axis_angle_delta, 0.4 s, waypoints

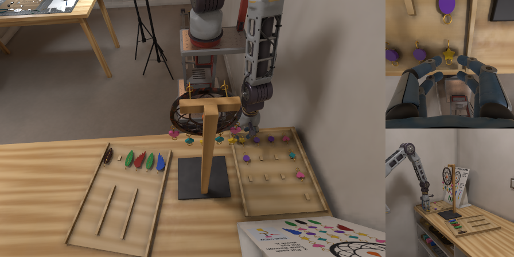R 713 117 849, 0 0 -100, 0 -100 0, 29, tips 18 -22 147, 18 23 147, -18 22 147, -18 -22 147. Base. Camera 1146 -105 1551, -56 1 -83, 6 100 -2

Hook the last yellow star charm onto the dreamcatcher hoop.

position: 0.0 0.1 -2.4; gripper: 2.9; thumb: 0.0 0.1 0.0; index: 0.0 0.0 0.0; middle: 0.0 0.0 0.0; ring: 0.0 -0.1 0.0
base: 0.0 0.0 0.0
